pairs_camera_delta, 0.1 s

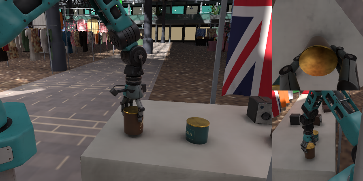R -10 94 748, 0 96 27, -57 -23 79, 69, tips 0 -41 122, 19 38 123, 0 43 123, -19 38 123. Camera 374, 0 -96 -27

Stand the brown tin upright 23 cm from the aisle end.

position x=+8 y=-14 z=+4 grip=-15 thumb thumb_x=+0 thumb_y=+22 thumb_z=-3 index index_x=+0 index_y=-13 index_z=-1 middle middle_x=+0 middle_y=-13 middle_z=+0 ring ring_x=+0 ring_y=-14 ring_z=-1
